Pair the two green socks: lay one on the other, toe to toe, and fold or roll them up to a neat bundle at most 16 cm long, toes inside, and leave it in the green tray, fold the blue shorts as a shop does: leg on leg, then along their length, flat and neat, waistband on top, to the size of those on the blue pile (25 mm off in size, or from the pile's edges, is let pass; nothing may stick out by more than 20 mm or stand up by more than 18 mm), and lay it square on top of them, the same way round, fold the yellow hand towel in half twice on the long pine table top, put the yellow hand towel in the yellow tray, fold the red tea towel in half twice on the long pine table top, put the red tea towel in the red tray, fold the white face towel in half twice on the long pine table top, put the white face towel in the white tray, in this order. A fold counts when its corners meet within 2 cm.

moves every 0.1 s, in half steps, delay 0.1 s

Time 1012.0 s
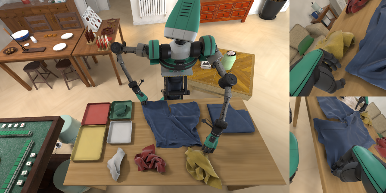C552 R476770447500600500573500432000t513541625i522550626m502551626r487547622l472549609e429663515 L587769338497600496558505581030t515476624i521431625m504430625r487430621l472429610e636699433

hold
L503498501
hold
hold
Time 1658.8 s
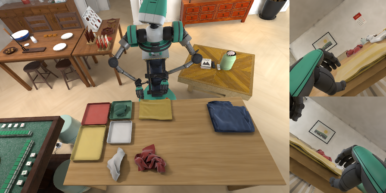C552 R471771461514550415508413451040t515519624i521574625m504574625r487575622l473577609e405708527 L518763465487563424511577562040t515481624i521426625m504426625r487425622l473423609e605719530

R500500483496500500500 L473508495488502502500
R500498483 L474508495490502502500
R500498487 L477506496492502501500
R498496490 L480504499492502501500
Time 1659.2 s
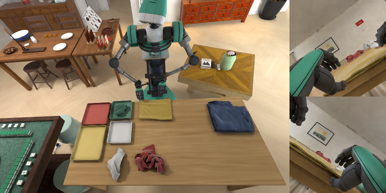C552 R471771457514547413508412453040t515519624i521574625m504574625r487575622l473577609e407708525 L512764464485556418510583555040t515481624i521426625m504426625r487425622l473423609e599723529

R500494496 L485500501494502500500
R501488497 L489500500496504501500
R499482498 L493500498496504501500
R499478498497500499500 L493500498496504501500
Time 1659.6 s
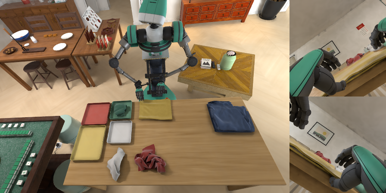C552 R471770456514548413508412453040t515519624i521574625m504574625r487575622l473577609e406707525 L509765463483552416511585551040t515481624i521426625m504426625r487425622l473423609e596724528

R499480498 L494500500
R499486496500500500500 L491500499498502501500
R500490494 L489500500
R501494491 L489500500
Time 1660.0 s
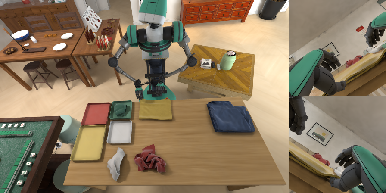C552 R470766455514547413507412454040t515519624i521574625m504574625r487575622l473577609e405705526 L507765463481550416511587549040t515481624i521426625m504426625r487425622l473423609e594724528

R500496489 L491500499
R500498489 L493500498
R501498491 L496498500
R500498494 L496498500
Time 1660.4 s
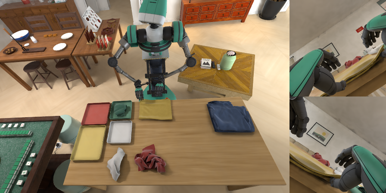C552 R470765453514547413508412454040t515519624i521574625m504574625r487575622l473577609e405705525 L505765463481550415511587549040t515481624i521426625m504426625r487425622l473423609e593725528

hold
L500500500
hold
hold
R500500500503500501500
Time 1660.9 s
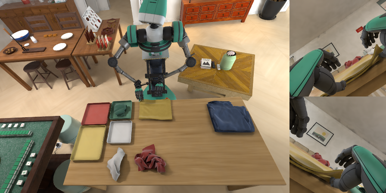C552 R470765452514547413508412454040t515519624i521574625m504574625r487575622l473577609e405705525 L504765463481550415511587549040t515481624i521426625m504426625r487425622l473423609e592725528

R500498500506500500500
R501494497511500500500
R500492496516500503500
R500490496521500505500e482472498
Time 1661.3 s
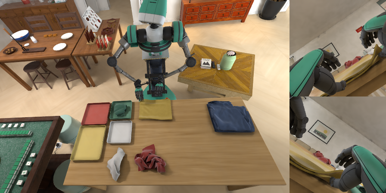C552 R470765452514552416508415448040t515519624i521574625m504574625r487575622l473577609e404703525 L504765463481550415511587549040t515481624i521426625m504426625r487425622l473423609e592725528

R500488496523500504500e482468498 Le500496494
R501490497523500504500
R501490497518500504500
R501492497513500501500
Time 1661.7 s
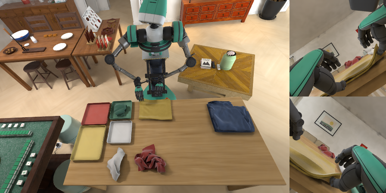C552 R471763451512565425510424435040t515519624i521574625m504574625r487575622l473577609e400698525 L504765463481550416511587549040t515481624i521426625m504426625r487425622l473423609e592725527

R502496499509500501500
R500498500
hold
hold
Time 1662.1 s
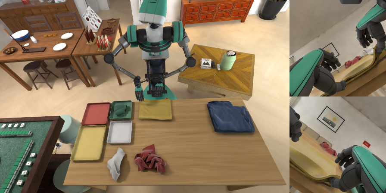C552 R471762451512569429511428431040t515519624i521574625m504574625r487575622l473577609e399696526 L504765463481550415511587549040t515481624i521426625m504426625r487425622l473423609e592725527

hold
Rt500505500i500496500m500495500r500495500l500495500
hold
Ri500496500r500495500l500495500
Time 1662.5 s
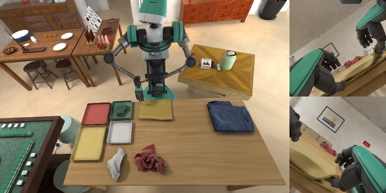C552 R471762451512569429511428431036t515521624i521572625m504572625r487573622l472575609e399695526 L504765463481550415511587549040t515481624i521426625m504426625r487425622l473423609e592725527

Rt500504500i500496500m500495500r500495500l500495500
Ri500496500m500495500r500495500l500495500
Rt500503500i500496500r500495500l500495500
Rt500503500i500496500m500495500r500495500l500495500
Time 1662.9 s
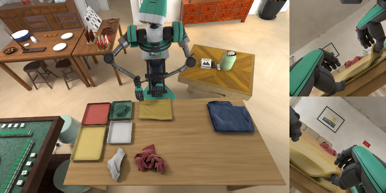C552 R471762451512569429511428431026t515526624i521567625m504566625r487566622l472568609e399696526 L504765463481550415511587549040t515481624i521426625m504426625r487425622l473423609e592725527

Rt500504500i500496500m500495500r500495500l500495500
R500500500t500504500i500496500r500495500l500495500
Rt500504500i500496500m500495500r500495500l500495500
Rt500504500i500496500m500495500r500495500l500495500
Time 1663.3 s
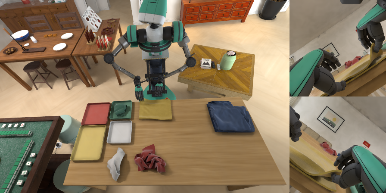C552 R471763451512569429511428431017t515530624i521563625m504561625r487560622l472562609e399696526 L505765463481550415511587549040t515481624i521426625m504426625r487425622l473423609e592725527

Rt500504500i500496500m500495500r500495500l500495500
Rt500504500i500496500m500495500r500495500l500495500
Rt500504500i500496500m500495500r500495500l500495500
Rt500504500i500495500m500495500r500495500l500495500
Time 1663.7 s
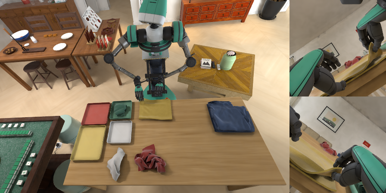C552 R471763451512569429511428431007t515534624i521558625m504555625r487554622l472556609e399696526 L505765463481550415511587549040t515481624i521426625m504426625r487425622l473423609e592725527

Rt500504500i500495500m500495500r500495500l501495500
R501500502t500505500i500495500m500495500r500495500l501495500
R501502502t500506500i500494500m500495500
R499504503t500507499i500493499
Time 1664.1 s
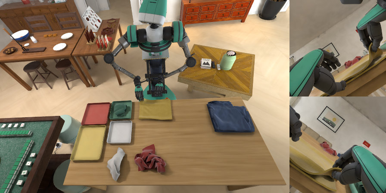C552 R471763451512569429511428431001t515536625i521554626m504550626r487548622l473550609e399696526 L505765463481550415511587549040t515481624i521426625m504426625r487425622l473423609e592725527

R499504503t500503499i500492498
R499504503t501513496m500495497
R499504503t502522493i499489496m501493496
R499504503t502528490i499487495m501492496
